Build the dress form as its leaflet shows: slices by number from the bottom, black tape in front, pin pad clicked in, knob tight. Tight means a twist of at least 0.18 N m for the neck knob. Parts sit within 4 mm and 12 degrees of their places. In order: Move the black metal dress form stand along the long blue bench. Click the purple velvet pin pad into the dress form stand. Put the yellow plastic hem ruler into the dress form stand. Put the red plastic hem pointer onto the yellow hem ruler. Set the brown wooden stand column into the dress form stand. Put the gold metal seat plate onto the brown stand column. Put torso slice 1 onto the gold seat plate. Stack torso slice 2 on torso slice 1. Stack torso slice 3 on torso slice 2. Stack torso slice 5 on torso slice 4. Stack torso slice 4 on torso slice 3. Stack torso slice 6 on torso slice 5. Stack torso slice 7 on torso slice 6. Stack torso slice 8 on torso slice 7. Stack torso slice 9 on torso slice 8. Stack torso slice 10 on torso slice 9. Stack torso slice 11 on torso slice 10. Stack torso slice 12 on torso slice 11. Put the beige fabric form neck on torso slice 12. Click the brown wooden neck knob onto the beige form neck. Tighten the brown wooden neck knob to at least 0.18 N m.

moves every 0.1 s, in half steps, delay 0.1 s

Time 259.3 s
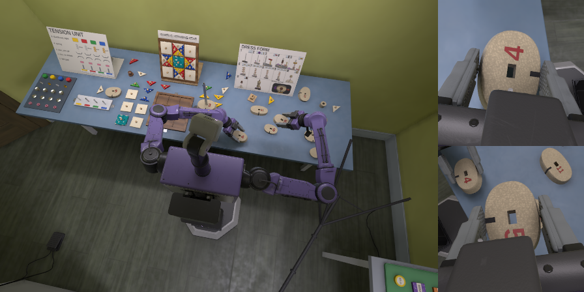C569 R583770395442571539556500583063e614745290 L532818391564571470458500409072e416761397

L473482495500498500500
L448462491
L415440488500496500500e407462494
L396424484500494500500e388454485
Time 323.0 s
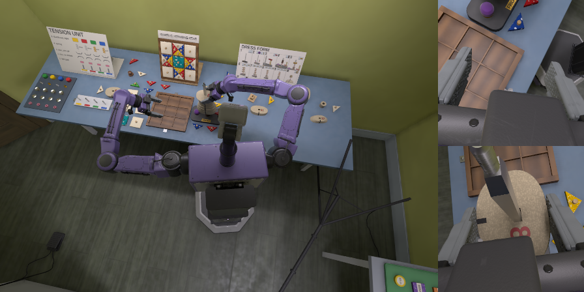C569 R476773434430571512517500598080e589714396 L415773413569571512517500401088e373741323

hold
hold
R500500500500500500514
hold
hold
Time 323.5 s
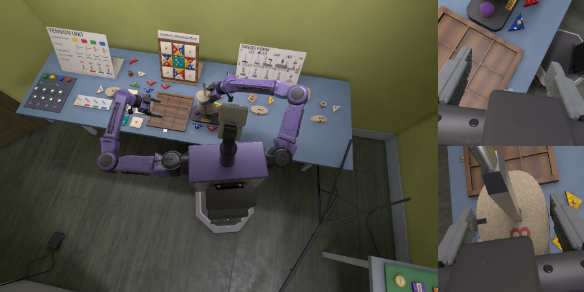C569 R476773434430571512517500598094e589715396 L415772413569571512517500401088e373741323

hold
R510492498
R528482495
R549470491
R569460487
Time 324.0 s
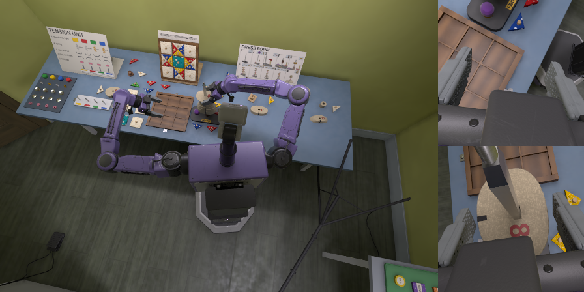C569 R476773434430571512517500598094e590714396 L415773413570571512517500401088e373741323

R573458487
R569460487
R551470491
R531480492
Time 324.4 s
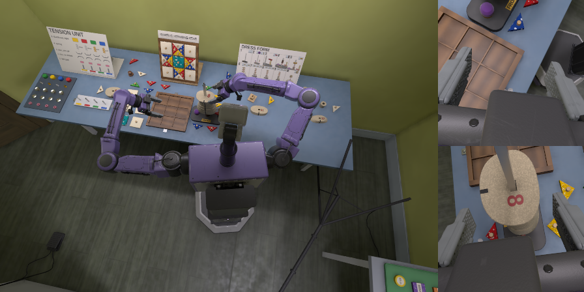C569 R487767433430571513518500598094e600713391 L415772413570571512517500401088e373741323

hold
R504496499
hold
hold
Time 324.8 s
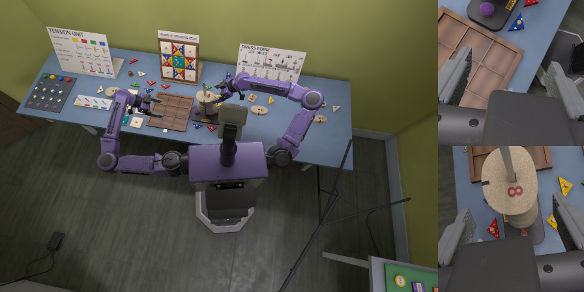C569 R491764432430571512517500598094e603713388 L415772413569571512517500401088e373741323

B497500500
B488500500
B475500500
B462500500
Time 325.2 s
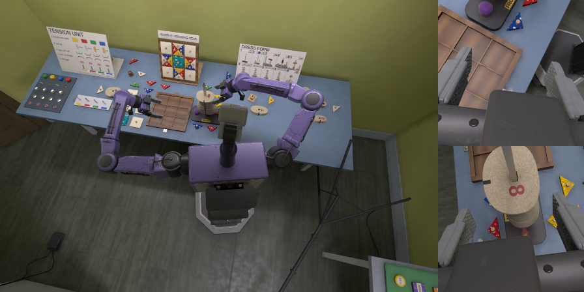C569 R491765431430571512517500598094e603713387 L415773413569571512517500401088e373741322

B450500500
B441500500
B435500500
B432500500
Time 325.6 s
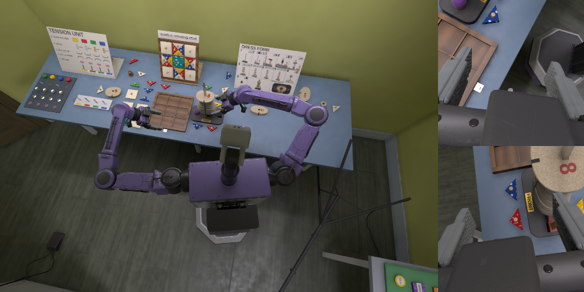C569 R492764409430571512517500598094e605713369 L417772390569571512517500401088e375741303

B432500500
B434500500
B440500500
B449500499
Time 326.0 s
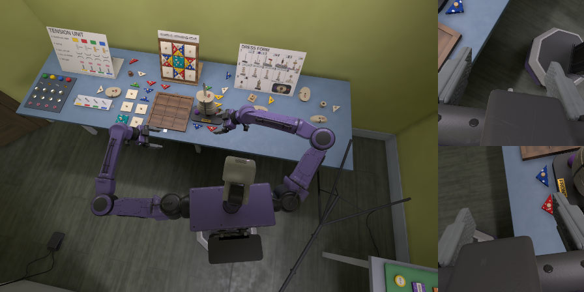C569 R494764385430571512517500598094e607713342 L419772366569571512517500401088e377741276

R501502504 B460500499
B473500500
B486500501
B498500503
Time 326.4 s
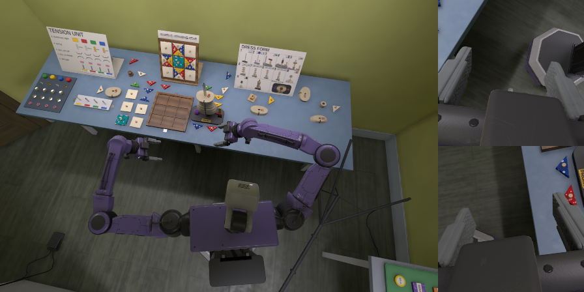C569 R496764367430571513518500598094e608713324 L420772348569571512517501401088e378741259

B506500509
B511500518
B515500527
R498500498 L498500498 B519501535
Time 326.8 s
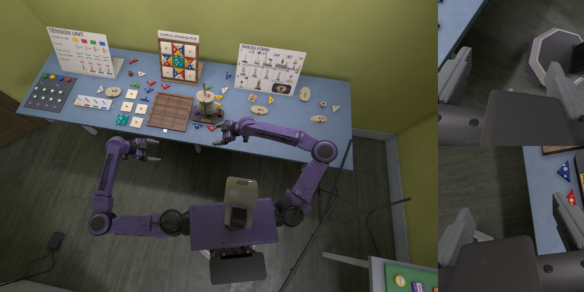C569 R492764369430571510514500599094e606713328 L417772348569571514520500402088e378741257

R496500499 B524501543
B528501551
L498502502 B532502557
B535502565
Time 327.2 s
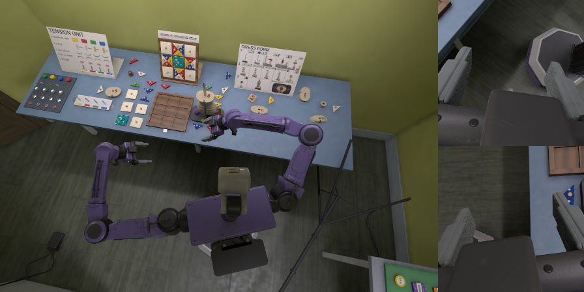C569 R475764375429571502502500600094e595713346 L404772345567571523532500405088e376741251

L496500498 B539503570
B541503573
R498500500 B544503579
B546503581
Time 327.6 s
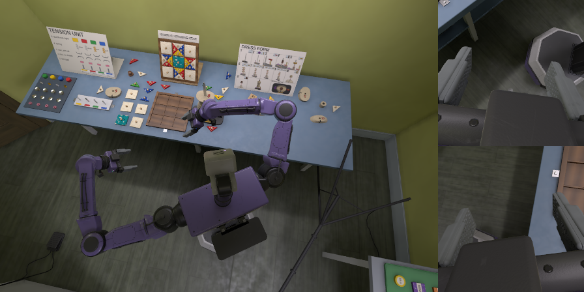C569 R447764380430571487482500598094e571713375 L383772336561571536550500413088e375741239

B548504586
R498500499 B549504589
B550504590
B550504589
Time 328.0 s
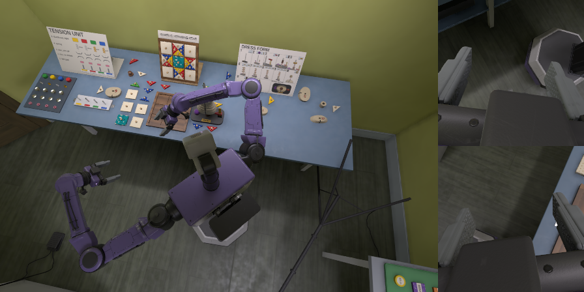C569 R413764379436571471459500591094e535713404 L361772321551571549569500428088e377741225

B550505590
L501500498 B549505589
B548504586
B546504582
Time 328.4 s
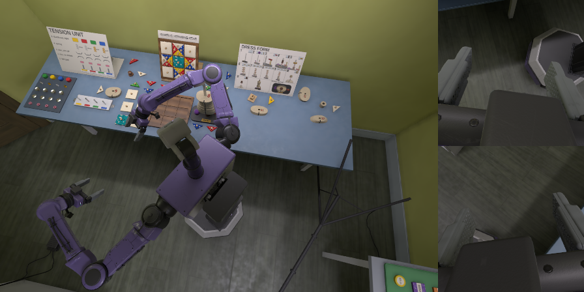C569 R382764371444571457440500580094e490713424 L345772303538571559584500445088e382741211

B545504580
B543504576
B540503570
L500500500 B536503564
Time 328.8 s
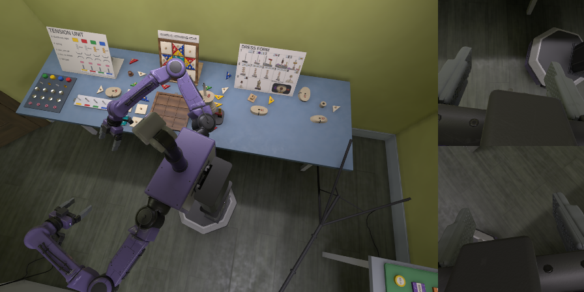C569 R353764355455571446423500564094e447713432 L332772280524571566594500466088e390741200

B533503558
B529502552
B525502544
L501498502 B521502536
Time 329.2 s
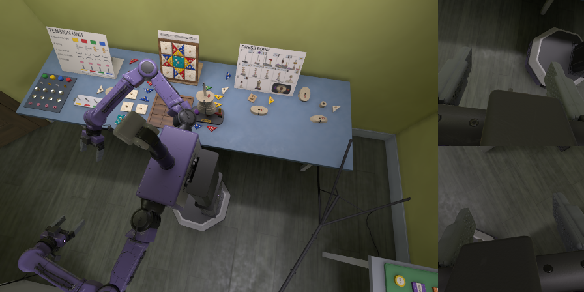C569 R334764340465571439413500550094e413713431 L327773262512571569598500482088e397741193

R504498503 B517502529
L501498502 B512501520
B506501513
R504498503 L502498504
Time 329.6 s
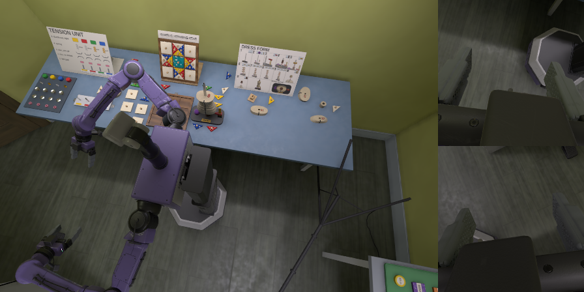C569 R325764330471571436409500542094e397713429 L324773253506571570600500491088e401741190

R504498503
hold
hold
hold
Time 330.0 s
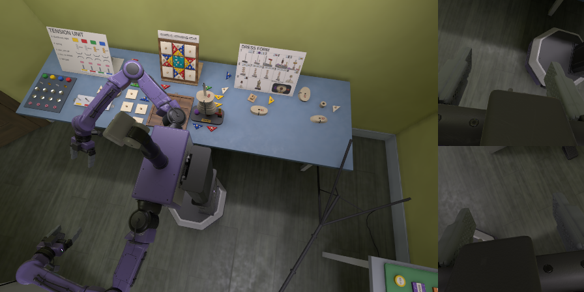C569 R326764330471571436409500541094e396713429 L325772253506571570600500492088e401741189

hold
hold
hold
hold
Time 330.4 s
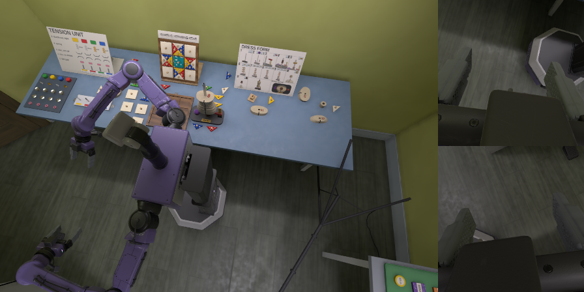C569 R326764330471571436409500541094e395713428 L325772252505571570600500492088e402741189

hold
R499512531501506497500 B500500500
R497522565503514497500
R497536605504522494500
R497542627504528494500
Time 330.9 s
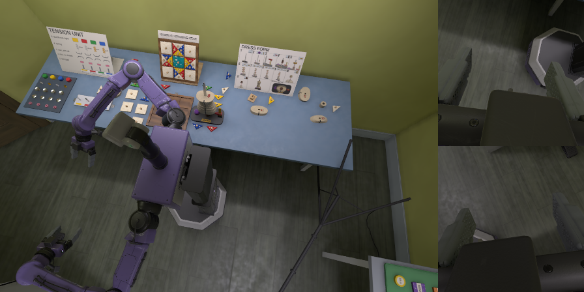C569 R325766333470571437410500543094e397713430 L325773252505571570600500492088e402741189

R494550641505530491500e563524557
R493550644507532490500e564528554
R492552647507532490500
R494552646507532490500
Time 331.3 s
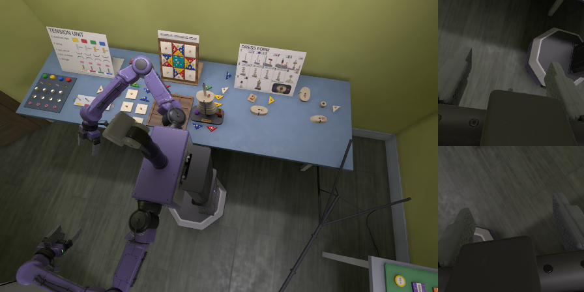C569 R324772353464574443417503556094e406716438 L325772252505571570600500492088e402741189

R497552647507532490500
R498552648507532490500
R498552648507532490500
R498550648507532490500
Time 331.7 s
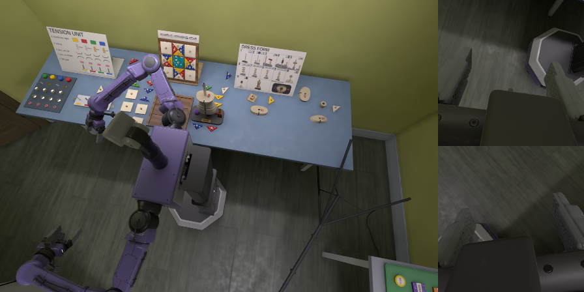C569 R323780375458577452428504569094e416720445 L325772252505571570600500492088e402741189

R498550648507532490500e546534523
R498552648507532490500e542534520
R498552648507532490500e534536517
R498554648507532490500e528530513
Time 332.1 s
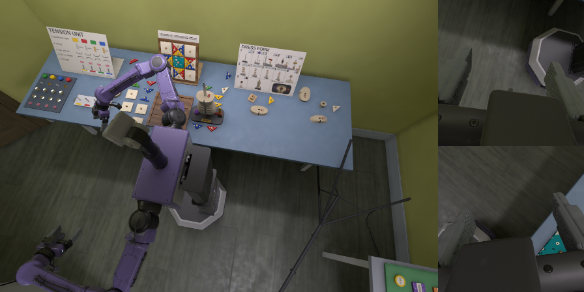C569 R322788398455581462441505581094e423725449 L325772252505571570600500492088e402742189

R496552649507532490500
R496552649507532490500
R498550648507534490500
R500550648507532490500
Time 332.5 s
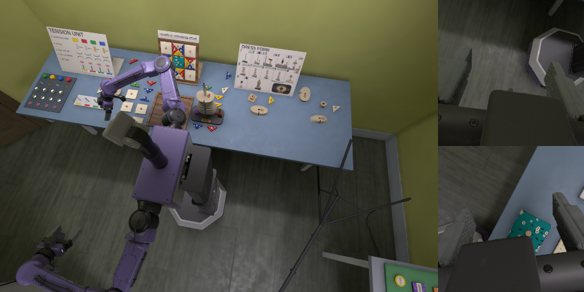C569 R321796420453584472455505589094e427729451 L325772252505571570600500492088e402741189

R498548648507532492500
R499550650507532492500
R498550648507532492500
R498550648507532492500
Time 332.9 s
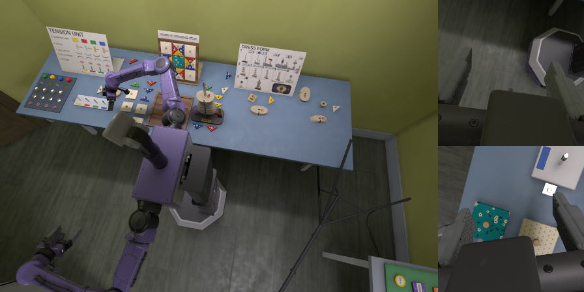C569 R321803443454587482471505596094e426731451 L325772252505571570600500492088e402741189

R497550647507532490500e458516491
R498548644507532492500
R498544631506530493500
R499536608505524496500
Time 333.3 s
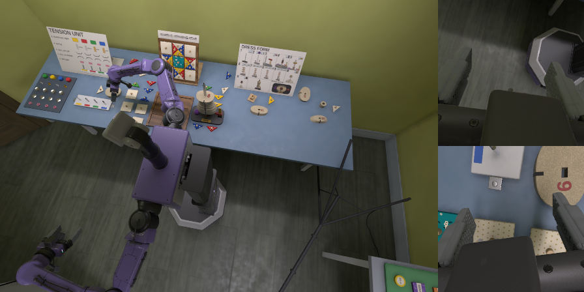C569 R320811466456589492488502599094e421733450 L325772252505571570600500492088e402741189

R498524573503516497500
hold
R498504514502504499500
hold
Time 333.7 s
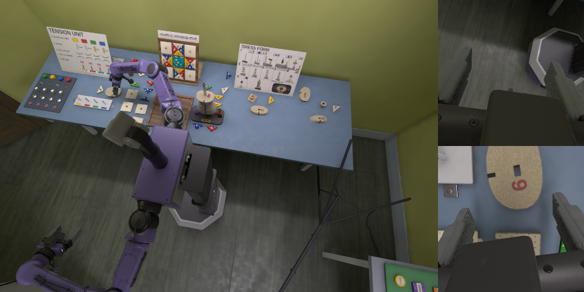C569 R320816479458591498498501600094e415736448 L325772252505571570600500492088e402741189

hold
hold
R481508502501500513500
R461518502501500526500
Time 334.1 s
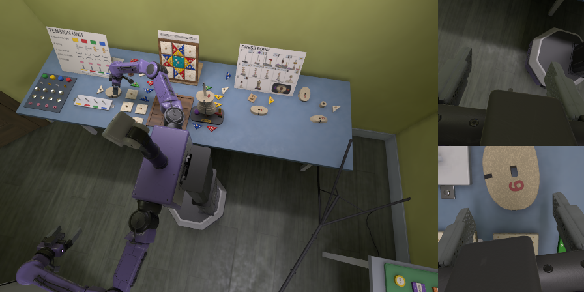C569 R320816480458591499499500600094e414736448 L325772252505571570600500492088e402741189

R443528504500500539500
R434534504501500546500
R436538505501502546500
R445542505501502541500
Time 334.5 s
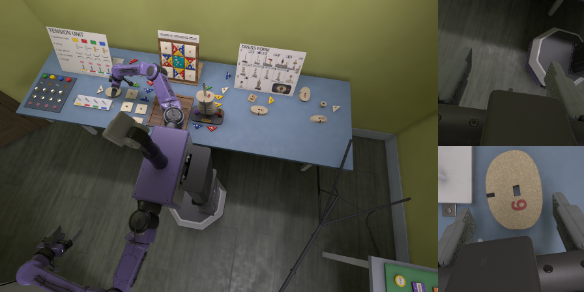C569 R313819480444583499499500600094e413741448 L325772252505571570600500492088e402741189

R463550506503502530500
R479554503
R493544503
R498526501500502504500
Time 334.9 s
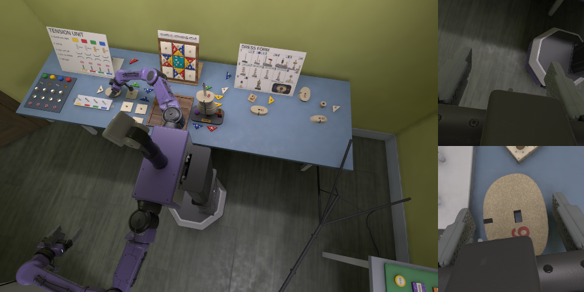C569 R306826481431572500499500600094e411750446 L325772252505571570600500492088e402741189

hold
hold
hold
R500500500500500500460
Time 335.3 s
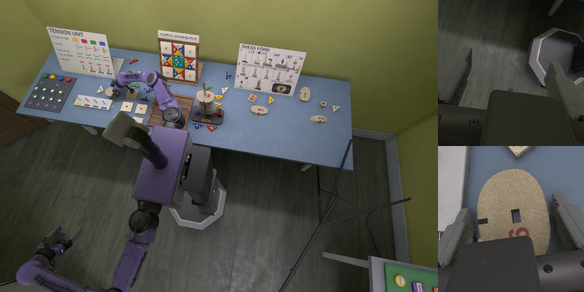C569 R306830481429571500500500600094e411752446 L325772252505571570600500492088e402741189

R500500500500500500460
R500500500500500500460
R500500500500500500490
R500496500500500500490
R500476500500498500490
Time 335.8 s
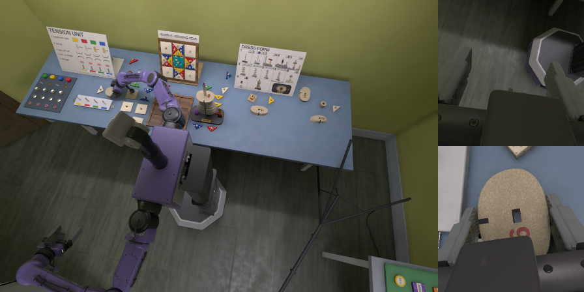C569 R306830481429571500500500600081e411752446 L325772252505571570600500492088e402741189

R500454500
R500436500
R500434500500500500500
R500450500
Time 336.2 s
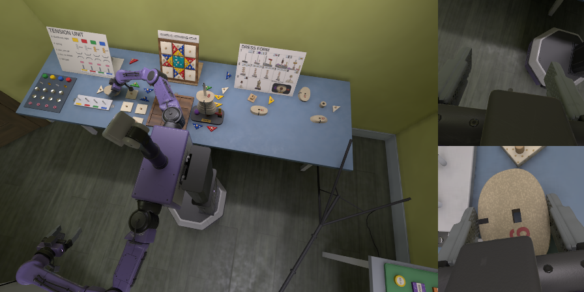C569 R306823481429571500499500600081e412749447 L325772252505571570600500492088e402741189

hold
R500488500
hold
hold
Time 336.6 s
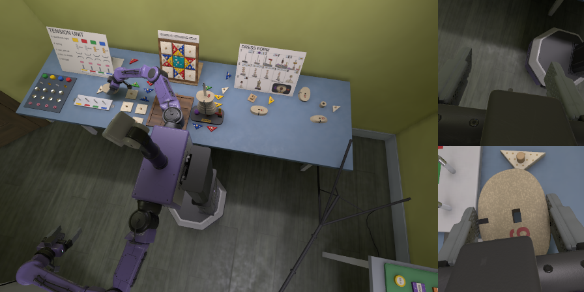C569 R306819481429571500500500600081e414745448 L325772252505571570600500492088e402741189

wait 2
R496482473500496500500
R495462445500490500500
R490442412500484500500e529460511
R489428390500480500500
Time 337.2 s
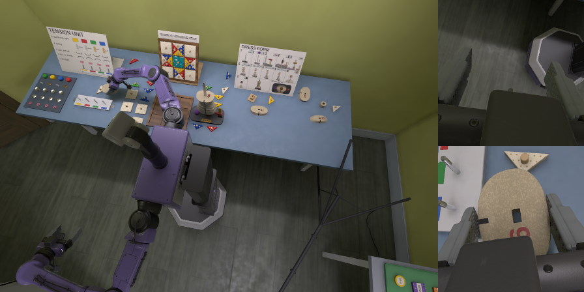C569 R305818479429571499499500600081e415744448 L325772252505571570600500492088e402741189

R488422378500478500500
R488418373500476500500
R487418372499476498500
R487416372499476498500
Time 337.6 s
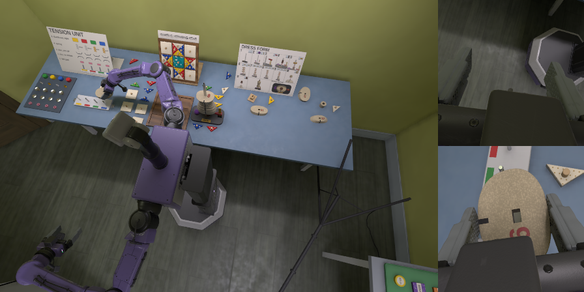C569 R304805461429570492488499599081e419736450 L325772252505571570600500492088e402741189

R487416372499476498500
R488416373500476500500
R490418373500476500500
R490418373500476500500e493466490
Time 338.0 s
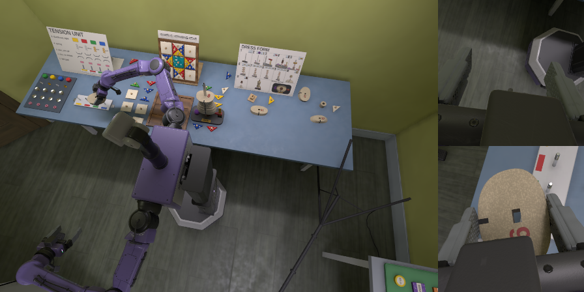C569 R302793442431571483476500597081e420729449 L325772252505571570600500492088e402741189

R490418373498476501500
R490416373498476501500
R490418373500476500500
R489416371500476500500
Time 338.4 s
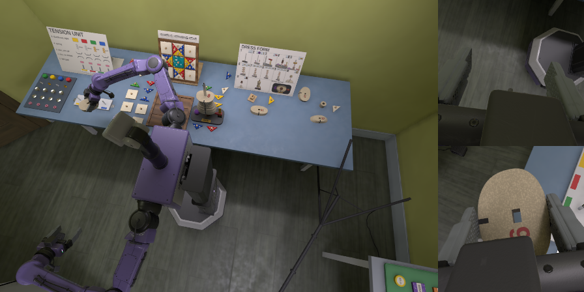C569 R301780423434571475464500593081e418724447 L325772252505571570600500492088e402741189

R489418371500476500500
R490418373500476500500
R490418373498476501500
R491418374500478500500e461464463
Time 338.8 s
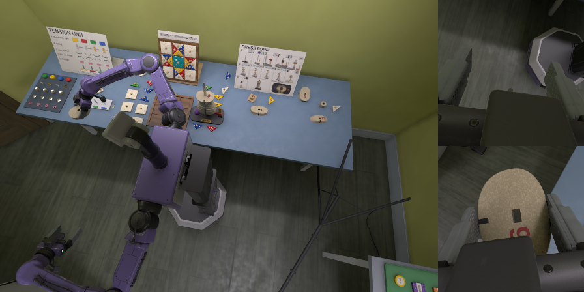C569 R299768403437571467453499588081e414717443 L325772252505571570600500492088e402741189

R490418373498478501500
R488418373500478500500
R489418375500476500500
R489418375500476500500
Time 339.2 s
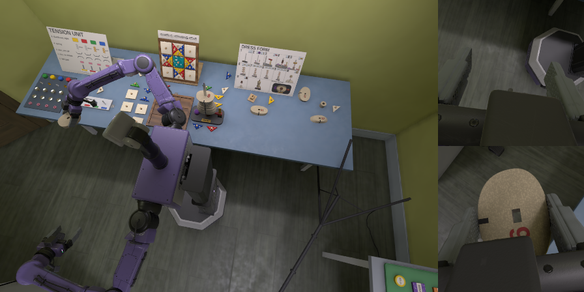C569 R298755384442571459443500582081e407711437 L325772252505571570600500492088e402742189

R491418374498476501500
R491416374498476501500
R491416374498478501500e448476436
R490418377500478500500
